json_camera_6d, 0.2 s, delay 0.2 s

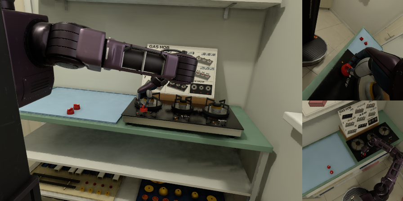R -34 21 896, -6 94 33, -99 -10 11, 5, tips 12 31 104, 20 49 105, 5 49 105, -9 36 47, -18 35 43. Base. Camera 417, 6 -94 -33
{"arm": {"position": [-0.034, 0.021, 0.896], "rotation": [-0.131, 0.318, -0.939, -0.990, -0.095, 0.106], "gripper": 0.005, "thumb": [0.012, 0.031, 0.104], "index": [0.020, 0.049, 0.105], "middle": [0.005, 0.049, 0.105], "ring": [-0.009, 0.036, 0.047], "little": [-0.018, 0.035, 0.043]}, "base": [0.000, 0.000, 0.000]}

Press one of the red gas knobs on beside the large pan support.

{"arm": {"position": [-0.034, 0.027, 0.898], "rotation": [-0.131, 0.317, -0.939, -0.990, -0.095, 0.106], "gripper": 0.000, "thumb": [0.013, 0.048, 0.097], "index": [0.018, 0.042, 0.102], "middle": [0.004, 0.040, 0.101], "ring": [-0.009, 0.036, 0.047], "little": [-0.018, 0.035, 0.043]}, "base": [0.000, 0.000, 0.000]}
